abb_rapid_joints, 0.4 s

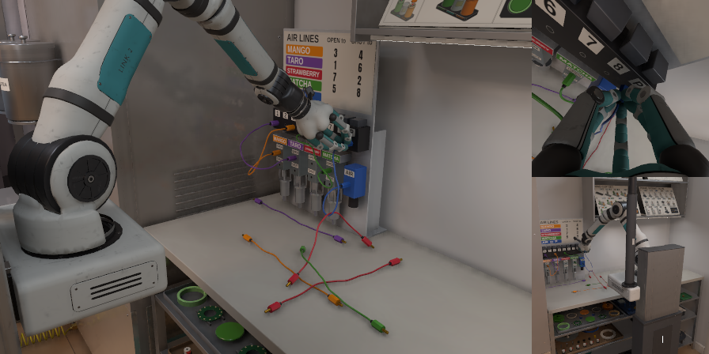R joints -20 29 100 -84 23 -164, 772 149 288, 78 -14 -61, -22 -97 -5, 11, tips 0 -11 146, 12 -3 146, 7 12 147, -8 14 149, -15 -4 149. Torso joints 764. Base. Camera -85 -710 594, 55 77 -32, 81 -58 0
MoveAbsJ [-19.6,29.4,99.7,-83.8,23.2,-163.6], vmax, fine, tool0;
g_MoveTo 11.2;
Set_thumb [0.0,-11.2,146.3];
Set_index [11.8,-3.0,146.1];
Set_middle [7.4,11.8,147.0];
Set_ring [-7.7,13.7,149.3];
Set_little [-14.9,-4.3,149.3];
Set_torso [763.7];
Set_base [0.0,0.0,0.0];

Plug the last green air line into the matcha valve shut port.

MoveAbsJ [-19.6,29.2,99.9,-83.6,23.3,-163.8], vmax, fine, tool0;
g_MoveTo 43.2;
Set_thumb [0.0,-35.9,146.5];
Set_index [24.9,-8.2,146.0];
Set_middle [15.6,22.1,146.6];
Set_ring [-16.9,23.5,148.6];
Set_little [-28.2,-9.3,149.2];
Set_base [-0.2,0.0,0.0];
